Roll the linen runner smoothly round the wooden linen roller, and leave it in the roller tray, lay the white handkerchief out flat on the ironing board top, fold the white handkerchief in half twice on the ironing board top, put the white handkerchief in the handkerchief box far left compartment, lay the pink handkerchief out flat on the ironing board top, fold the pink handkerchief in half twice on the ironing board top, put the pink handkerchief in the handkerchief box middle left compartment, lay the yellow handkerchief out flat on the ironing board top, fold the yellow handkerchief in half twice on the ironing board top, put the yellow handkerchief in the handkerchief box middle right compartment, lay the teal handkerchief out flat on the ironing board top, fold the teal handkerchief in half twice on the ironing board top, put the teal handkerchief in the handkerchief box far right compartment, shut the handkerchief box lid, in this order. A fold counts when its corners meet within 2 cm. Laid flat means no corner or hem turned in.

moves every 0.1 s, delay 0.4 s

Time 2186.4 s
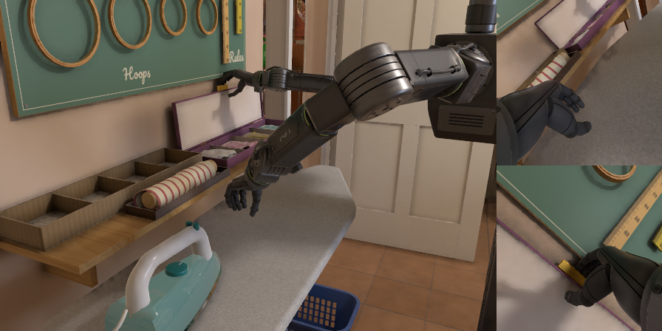C517 R478548638431564534443423528039t513513604i518566605m503563605r489566602l477568592e596541605 L497600490497599515560514421026t512480604i518441605m503441605r489441602l476440592e546517415

R501503500
R501504500m501506501
R501505500
R500506501
R499506501m500503500
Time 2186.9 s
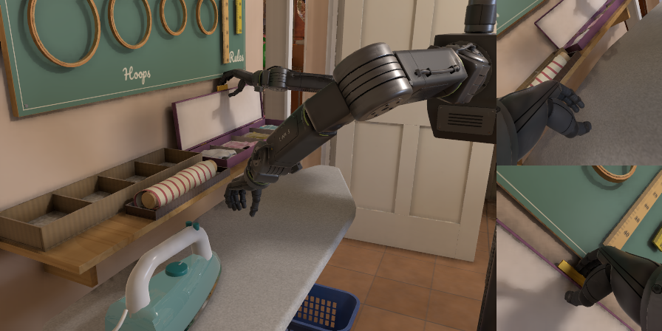C517 R478548638431564534443423528040t513513604i518566605m503564605r489566602l477568592e596541606 L497600490497599515560514421026t512480604i518441605m503441605r489441602l476440592e546517415

R499506501
R500508500i500498500
R500507500i500499500m500501500r500499500
Rm500499500
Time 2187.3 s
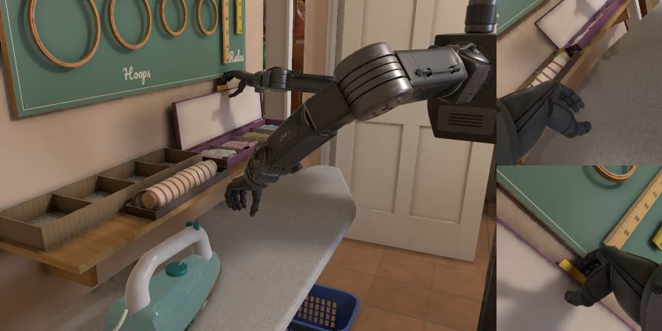C517 R478549638431564534443423528042t513513604i518567606m504567606r489567602l477568592e596542606 L497600490497599515560514421026t512480604i518441605m503441605r489441602l476440592e546517415

Rm500497500
hold
hold
R502501500t500502501m500498500r500498500
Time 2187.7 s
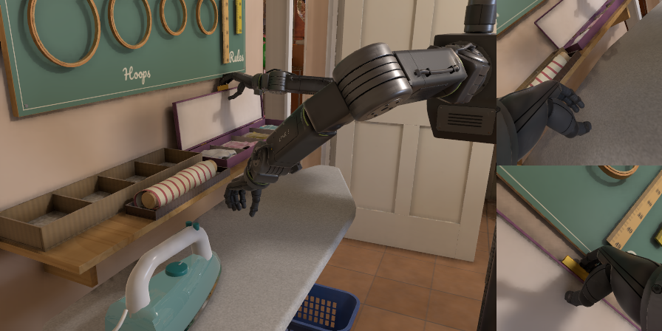C517 R477551638431564534442423528042t513513604i518566606m504569606r489567602l477568592e596542605 L497600490497599515560514421026t512480604i518441605m503441605r489441602l476440592e546517415

R503499499499500498500t500503500i500498500r500494500l500494500
R506498499498500495500t500509499i500495499m500498499
R507497499496500493500t501513498i500492499m500497499
R507496498495500491500t501515497i500491499m500495499
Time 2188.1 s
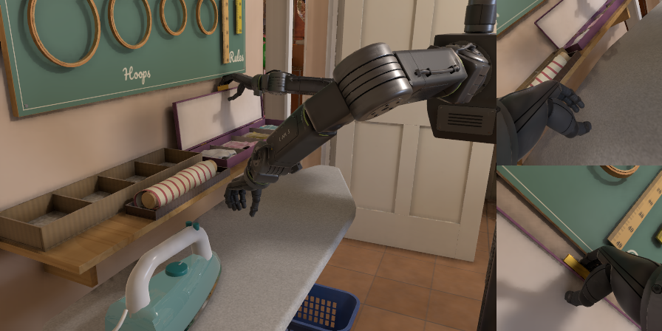C517 R477551638431564534442423528041t513513604i518566606m504566606r489566602l477568592e595542604 L497600490497599515560514421026t512480604i518441605m503441605r489441602l476440592e546517415

R506496498495500490500r500498500l500498500
R506494497495500490500
R506495497495500489500t500505499i500494499m500495500r500497500l500497500
R507494497495500489500t499490503i500502501m500498501r500499500l501500500
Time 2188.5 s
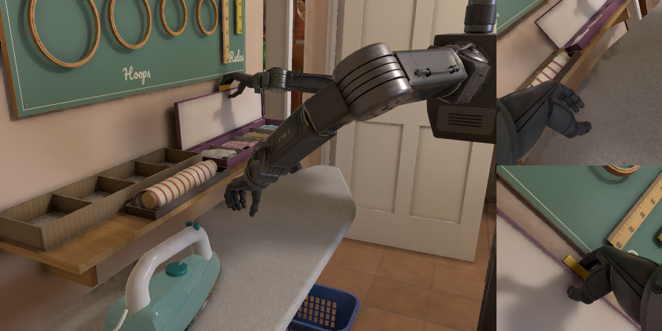C517 R479551638435569532438428531023t514525603i518560605m504562605r489561602l476562592e597540607 L497600490497599515560514421026t512480604i518441605m503441605r489441602l476440592e546517415

R507494497495500489500t499490503m500498501r500498500l500498500
R507495497494500489500t499497501i500501500m500501500r500496500l500496500
R506495498494500489500t500499501i500499500m500499500r500498500l500499500
R506496498494500490500t500502500l500499500
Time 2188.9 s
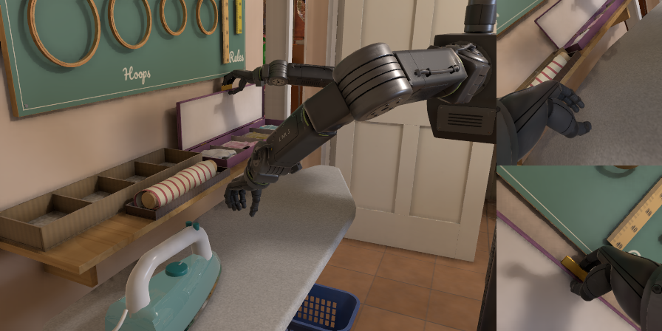C517 R480550637442576529432435534013t514531602i518555604m504558605r489558602l476560592e597536609 L497600490497599515560514421026t512480604i518441605m503441605r489441602l476440592e546517415

R506495497495500490500t500507498i500497499m500497499
R507495496495500491500t501512497i500494499m500496499r500499500l500498500
R507495496496500491500t501515495i500492498m500495499
R508496496496500491500t501508498i500495499m500498500r500495500l500495500e497486499
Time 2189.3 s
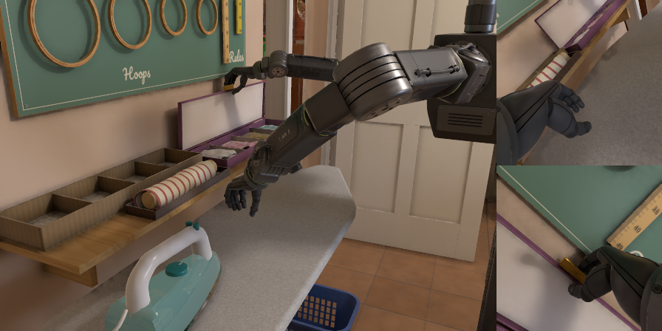C517 R482548636451584524425446538020t513524604i518556605m504558605r489556602l477558592e596531609 L497600490497599515560514421026t512480604i518441605m503441605r489441602l476440592e546517415

R508497496496499492500t501508497i499494498m500497499
R508497496496499492500
R508498496496500493500t501509496i500493498m500496499l500497500
R508498496497500493500t501509497i500494499m500498500r500497499
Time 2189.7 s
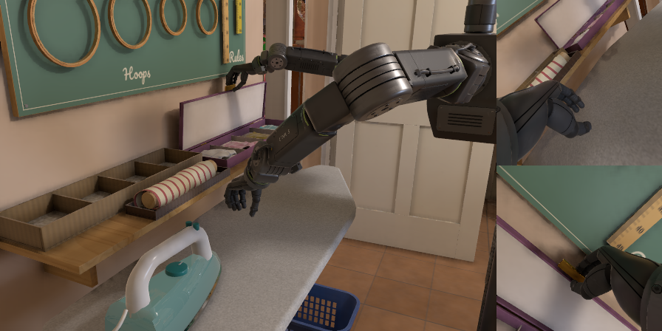C517 R484547635460589520420455540008t513533602i518553604m504554605r489555602l477556592e595528609 L497600490497599515560514421026t512480604i518441605m503441605r489441602l476440592e546517415

R507498496i500495499
Rt500504499i500497499m500498500
R503499498499500499500t500501500i500498500l501498500
Rt500499501i500499500m500499500
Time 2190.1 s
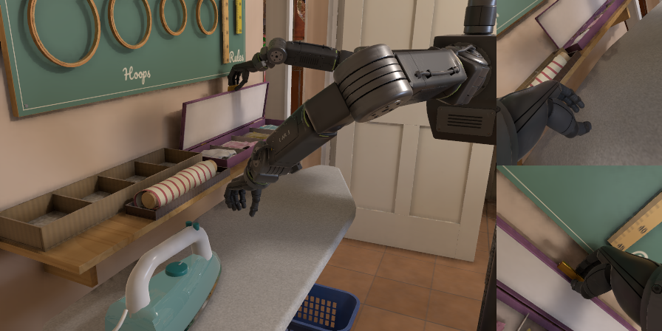C517 R486547634467593516416464541003t513535601i517551604m504552604r489552603l476552592e594525609 L497600490497599515560514421026t512480604i518441605m503441605r489441602l476440592e546518415

Rt500498501r501500500
R502500500t500498501
Rt501500500i500500501
R503501501t500502500i500498500m500499500r500499500l500499500
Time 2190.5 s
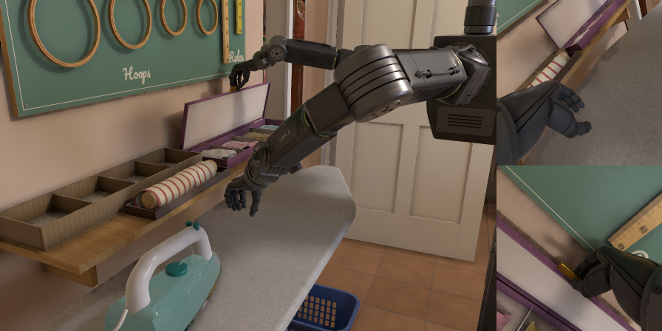C517 R487547633471594514415467542004t513534602i518550605m504551604r489551602l477549592e594524608 L497600490497599515560514421026t512480604i518441605m503441605r489441602l476440592e546518415

R505501500501500501500t500503499
R508501499501500502500t500503499i500497499m500498500
R511502497501500503500t500503499l500499500
R515504495502500504500
R520505493502500505500
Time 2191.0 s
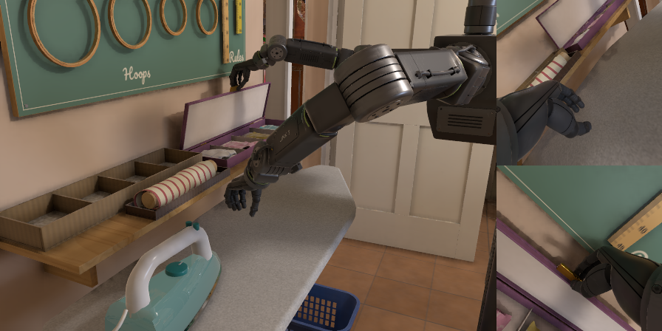C517 R487546633471595514415467542005t513533603i517550605m504551604r490551602l477549592e594523609 L497600490497599515560514421026t512480604i518441605m503441605r489441602l476440592e546518415

R524507490504500508500r500499500
R526509488505500510500
R528511487506500513500
R528514486506500514500
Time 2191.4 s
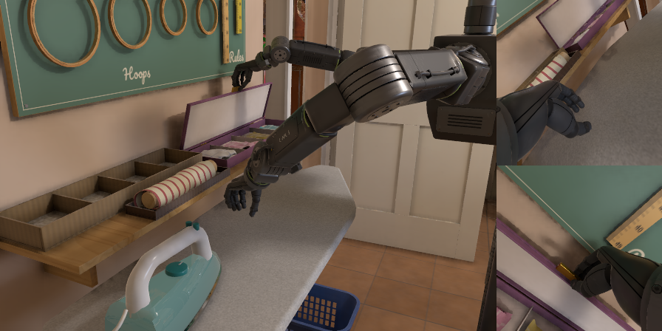C517 R489547632468594515416465541004t513533603i518549605m504550605r490550602l477547592e598526612 L497600490497599515560514421026t512480604i518441605m503441605r489441602l476440592e546518415

R527515487507500515500t500504499r500499499
R526516488507500515500
R524517488507500515500r500499500
R523518489507499515500r499500500l500499500
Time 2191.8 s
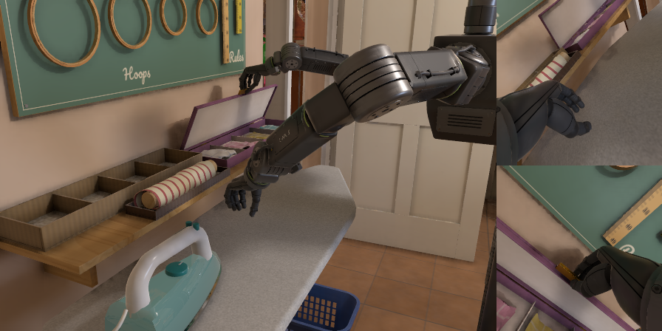C517 R496549629460589520420455540004t513533603i518549605m504550605r490550602l477547592e607532620 L497600490497599515560514421026t512480604i518441605m503441605r489441602l476440592e546518415

R522520489507499515500m500498499
R522521490507499515500r500499500
R521523491506500514500e524529497
R521524491506500513500e523528495
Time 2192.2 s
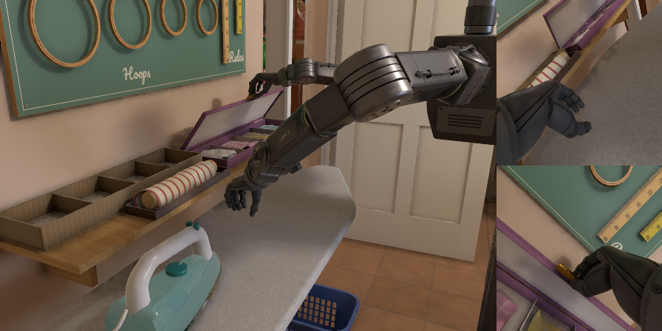C517 R503553626446580527428440536004t513533603i518549605m504550605r490550602l477547592e617541624 L497600490497599515560514421026t512480604i518441605m503441605r489441602l476440592e546518415

R519525492506500513500e521527493
R518526492506500513500
R517526493506500512500
R516527493506500512500
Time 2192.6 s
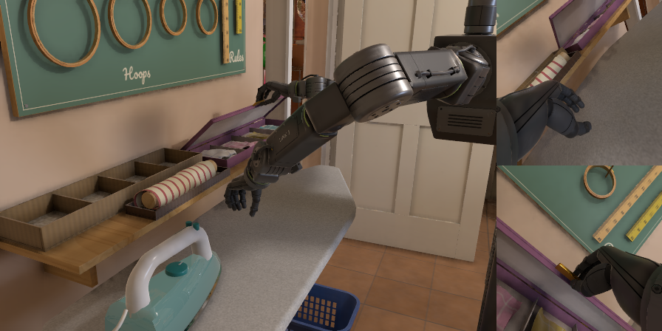C517 R509559623435569532438427530004t513533603i518549605m504549605r489549602l477546592e625551624 L497600490497599515560514421026t512480604i518441605m503441605r489441602l476440592e546518415

R514528494506500511500
R513529494505500511500
R511528494505500510500
R509526495504500509500m500499500
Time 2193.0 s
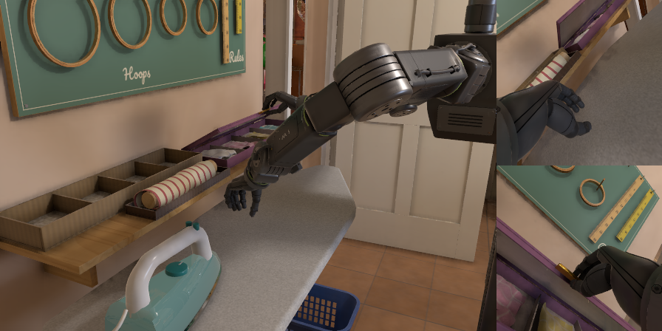C517 R514566620426557536449418525004t514533604i518549605m504549605r489549602l477546592e631559622 L497600490497599515560514421026t512480604i518441605m503441605r489441602l476440592e546517415

R507523496504500507500t499505498
R506520498503500506500e501508493
R505514498
hold
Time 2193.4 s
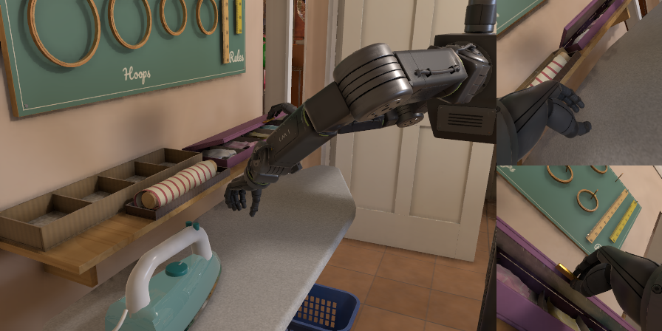C517 R518573619420546539459411521004t514533604i518549605m504549605r489549602l477546592e635567618 L497600490497599515560514421026t512480604i518441605m503441605r489441602l476440592e546517415

hold
hold
hold
hold
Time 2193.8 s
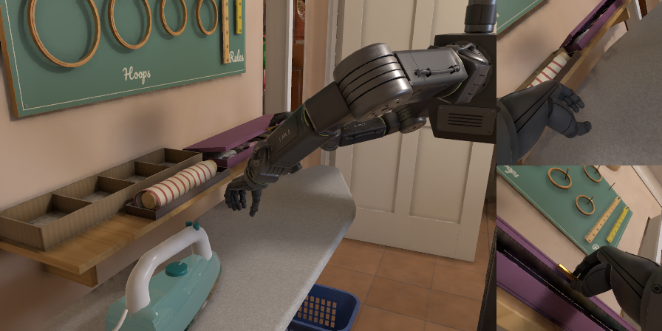C517 R519579618417539541465408517004t513533604i518549605m504549605r489549602l477546592e636570615 L497600490497599515560514421026t512480604i518441605m503441605r489441602l476440592e546517415

R502502500
R502505500500500501500
R502507500
R501507500501499502500
R501507501
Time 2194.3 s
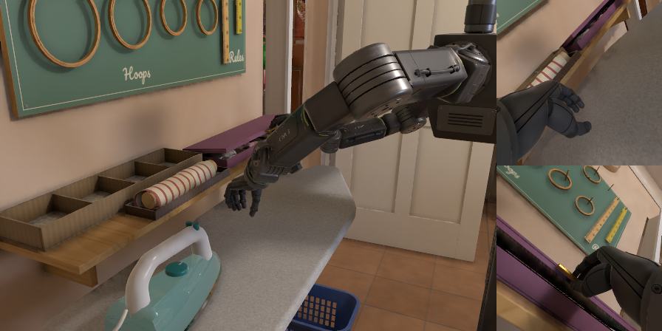C517 R519580618417538541466408517004t513533603i518549605m504550605r489549602l477546592e636570615 L497600490497599515560514421026t512480604i518441605m503441605r489441602l476440592e546517415

R501508501501499502500
R501508501
R501507500
R501506500500500501500
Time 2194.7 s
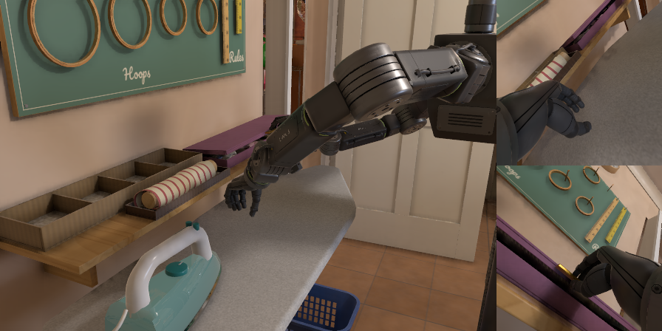C517 R519582618417537541467407516004t513533604i518549605m504549605r489549602l477546592e635571614 L497600490497599515560514421026t512480604i518441605m503441605r489441602l476440592e546517415

R501505500
R501505500500500501500
R501505500501500501500
R501505500
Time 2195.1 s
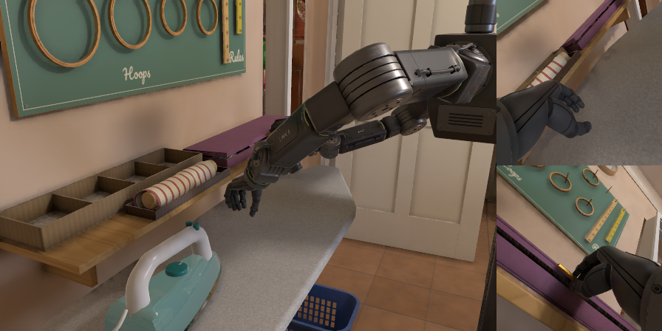C517 R520584618416536540468407516004t513533604i518549605m504549605r489549602l477546592e635571613 L497600490497599515560514421026t512480604i518441605m503441605r489441602l476440592e546517415

R501505500
R501504500
R501504501
R501505501
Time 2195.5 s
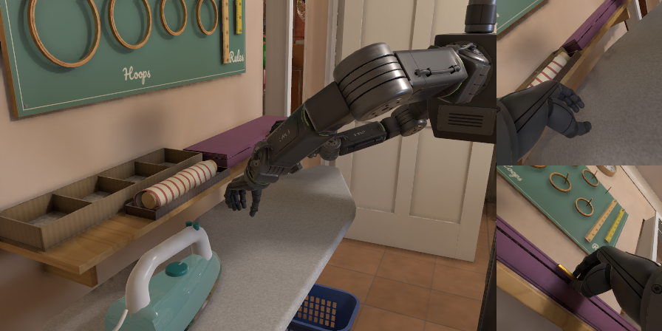C517 R520585617415534541469406515004t513533604i518549605m504549605r489549602l477546592e635572613 L497600490497599515560514421026t512480604i518441605m503441605r489441602l476440592e546517415

R501501500
hold
R500500501m500496499r500498499
hold
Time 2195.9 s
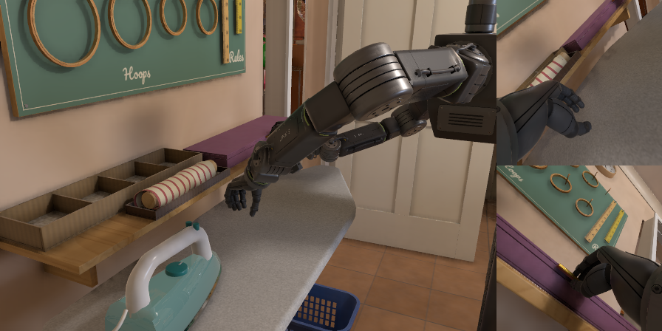C517 R520586617415534541469406514004t513533603i518550605m504550605r489549602l477546592e635572612 L497600490497599515560514421026t512480604i518441605m503441605r489441602l476440592e546517415

hold
hold
hold
hold
R501501500i500499500m500498499r501500500
